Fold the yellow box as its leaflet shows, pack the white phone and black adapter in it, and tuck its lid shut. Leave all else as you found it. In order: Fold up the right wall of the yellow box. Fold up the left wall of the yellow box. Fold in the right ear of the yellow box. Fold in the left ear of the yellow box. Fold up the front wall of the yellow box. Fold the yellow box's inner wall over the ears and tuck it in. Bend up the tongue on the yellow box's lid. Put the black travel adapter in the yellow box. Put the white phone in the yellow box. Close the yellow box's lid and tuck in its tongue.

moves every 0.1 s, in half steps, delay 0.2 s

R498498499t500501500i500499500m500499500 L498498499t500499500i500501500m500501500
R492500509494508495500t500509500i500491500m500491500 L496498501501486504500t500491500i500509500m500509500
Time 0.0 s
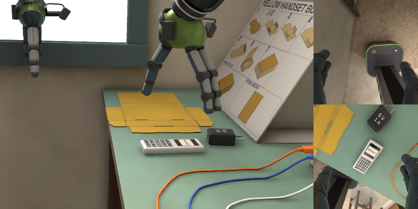C514 R511547456500600501575501434126t500425646i512574647m488574647e449470406 L432547517502600501526500403126t500575645i512426647m488426647e358478482

R485504526488522487500t500512500i500488500m500488500 L490496503503466511500t500488500i500512500m500512500
R477506541483534480500t500511500i500489500m500489500 L489494503505448517500t500489500i500511500m500511500
R471504549485540477500t500510499i500490499m500490499 L487490504506440519500t500489500i500511500m500511500
R468498552489542476500t500511500i500489500m500489500 L489488499504436520500t500489500i500511500m500511500
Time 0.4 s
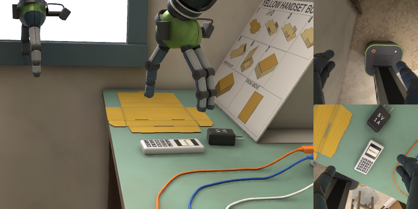C514 R509547458504600496570494429112t500435646i512564647m488564647e447470406 L431546518498600502537502407113t500566646i512436647m488436647e358478481

R464494553493542477500t500511500i500489500m500489500 L493488496501436516500t500489500i500511500m500511500
R461490556499540477500t500512500i500488500m500488500 L497488490498436513500t500489500i500511500m500511500
R457484559506540477500t500511500i500489500m500489500 L500486487497436511500t500489500i500511500m500511500
R453480560513538479500t500511500i500489500m500489500 L504482484496436507500t500489500i500511500m500511500
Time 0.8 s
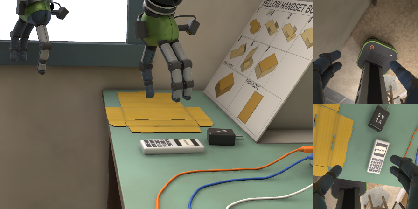C514 R504547468516598486548480414088t500447646i512552647m488552647e438473407 L429545518485599500569510428088t500553646i512448647m488448647e356478480

R450476563518538482500t500511500i500488500m500488500 L507482483494436506500t500489500i500512500m500512500
R446472564522536483500t500512500i500488500m500488500 L513480481491436505500t500489500i500512500m500512500
R443468567527534486500t500512500i500488500m500488500 L517480480490436501500t500488500i500512500m500512500
R437466567532532488500t500505499i500496499m500496499 L523478478487436500500t500488500i500512500m500512500
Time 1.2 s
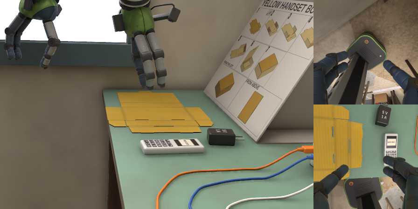C514 R496544479525596488523482404062t500460646i512539647m488539647e429476406 L430542515482598490591513460063t500541646i512461647m488461647e353478479

R434460570535528491500t500516496i500488497m500488497 L527476477486436496500t500487500i500513500m500513500
R434460564536524493500t500504499i500497499m500497499 L527476479486444494500t500487500i500513500m500513500
R442462555532518496500t500514496i500489498m500489498 L526478482488452493500t500495499i500504499m500504499
R459472538525512499500t500496502i500502502m500502502 L519484486490468495500t500484494i500512496m500512496
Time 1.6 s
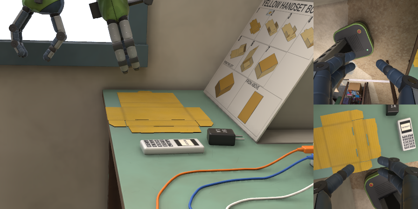C514 R485537492530595501503500400038t500473644i512528645m488528645e422477402 L435538511489597476599511497034t500526646i512475647m488475647e351477478

R479486519 L510492493495482497500t500495499i500504499m500504499
R492494507 Lt500485495i500512497m500512497
Ri500502500m500502500 Lt500504503i500499502m500499502
Lt500495498i500504499m500504499
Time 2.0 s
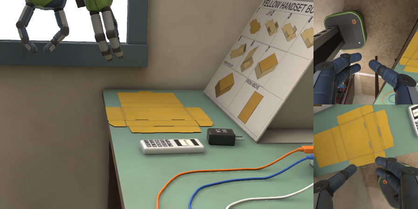C514 R479533498531594511496513401037t500473645i512527647m488527647e418478399 L438536509497595470598508515013t500514643i512484645m488484645e349477478

Lt500508503i500495502m500495502
Lt500505502i500497501m500497501
hold
R497498497 L497496497
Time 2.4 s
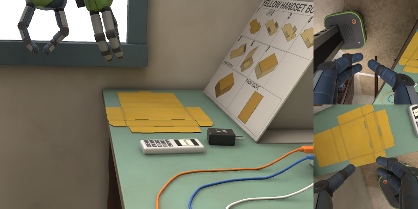C514 R479533498531594512497513401039t500471646i512528646m488528646e418478399 L438536509497595470598508516011t500514644i512486645m488486645e349477477

hold
R499498496 L497498497
hold
hold
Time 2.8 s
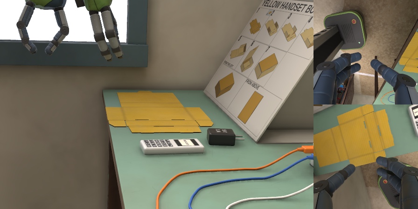C514 R479533498531594512497513401039t500471646i512528646m488528646e418478399 L438535509497595470598508516017t500518646i512484646m488484646e349477477

hold
B501501499
B508506490
B520514476
B532522462
B541527452
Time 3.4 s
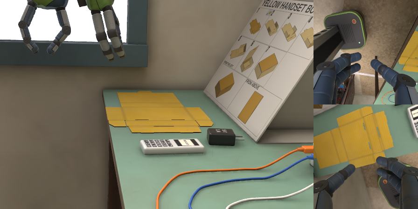C514 R481532497532594511494514401039t500471646i512528646m488528646e419478400 L440535509496595470599508514017t500518646i512484646m488484646e350477479

R507506510 B546530447
B545530447
B539527452
B530521463
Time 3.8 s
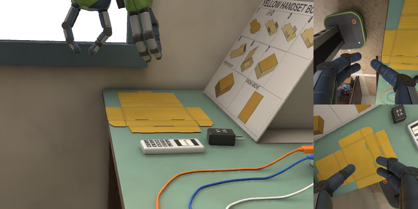C514 R503533500533594506480513403039t500471646i512528646m488528646e425478410 L464536518492595471600508499017t500518646i512484646m488484646e369477498

B518512478
hold
hold
hold
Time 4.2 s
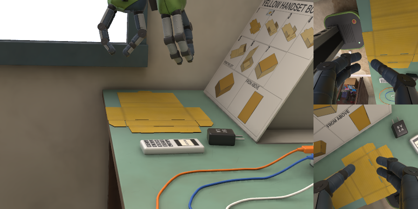C514 R517533499533594503471513405039t500471646i512528646m488528646e431478418 L480536520489595472599509489017t500518646i512484646m488484646e384477512

hold
hold
hold
hold
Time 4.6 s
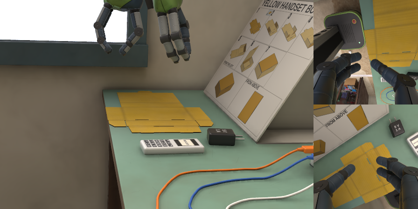C514 R515533497533594503471514405039t500471646i512528646m488528646e431478418 L478535519489595472599508490017t500518646i512484646m488484646e385477511

hold
hold
hold
hold
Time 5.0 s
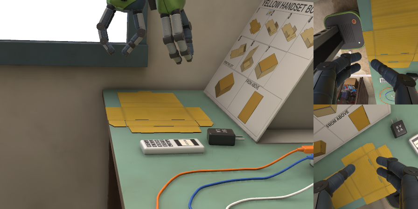C514 R516533498533594503471513405039t500471646i512528646m488528646e431478418 L479536519489595472599508490017t500518646i512484646m488484646e385477512

hold
R500500500
R498506499e500508500 L498506499e500508500
R498520499e500522500 L498520499e500522500
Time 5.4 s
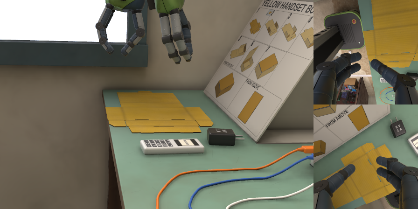C514 R515533498533594503471513405039t500471646i512528646m488528646e431478418 L479535519489595472599508490017t500518646i512484646m488484646e385477511

R497540497e500538500 L498540499e500538500
R498554499e500548500 L498554499e500548500
R498560499e501552502 L498560499e500552500
R500556500e501552502 L499556498e500552500
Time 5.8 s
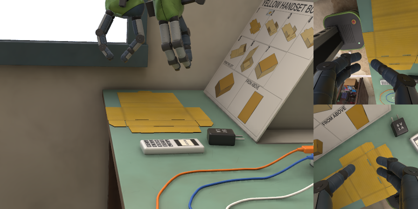C514 R515538498533594503471513405039t500471646i512528646m488528646e431481418 L479540519489595472599508490017t500518646i512484646m488484646e385480511

R500544500e500552500 L499544498e500552500
R498526499e500542500 L498526499e500540500
hold
hold
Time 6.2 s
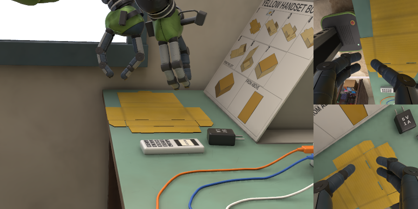C514 R516547498533594503471513405039t500471646i512528646m488528646e431491418 L479550519489595472599508490017t500518646i512484646m488484646e385489511

hold
hold
hold
R530514531492506507500 L500506500
R558528562482512516500 L499512498
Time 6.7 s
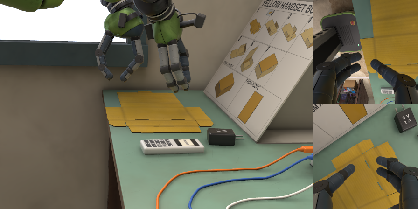C514 R515548498533594503471513405039t500471646i512528646m488528646e431493418 L479550519489595472599508490017t500518646i512484646m488484646e385492511

R569544583477514520500 L500516500
R559556583477514520500 L501516502
R539556567478514517500 L498514501
R524550551478514517500 L496512499
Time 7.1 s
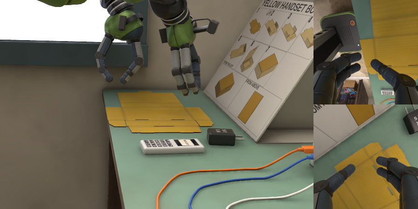C514 R523553506526596493465503406039t500471646i512528646m488528646e444489431 L479552519489595472599508490017t500518646i512484646m488484646e385492512

R509544535482512516500 L495510497
R499536517488508510500 L497512497
R493530504 L499514496
R486520496 L499514496
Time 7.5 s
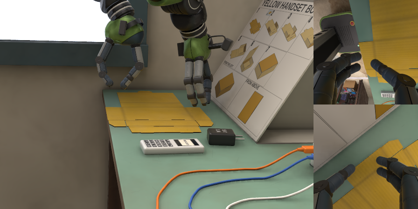C514 R529563517514597478458486410039t500471646i512528646m488528646e460475452 L479555520489595472599509490017t500518646i512484646m488484646e385492511

R482508495501498502500 L499514498
R476504491501488504500 L499514498
R475504487500480508500t500498500 L504516499
R475504487502470512500 L523518499
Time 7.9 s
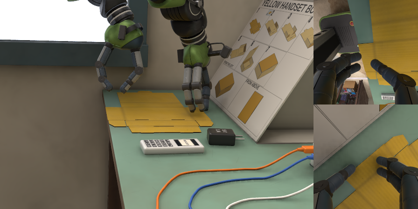C514 R528566518512596476457483411039t500472645i512528646m488528646e463470456 L479557519489595472599509490017t500518646i512484646m488484646e385492512

R477504486500464515500 L544522501
R481504487500460515500 L559524503500502500500
R489504485498460515500t500499501 L562524504
R505502469498460515500 L553520503
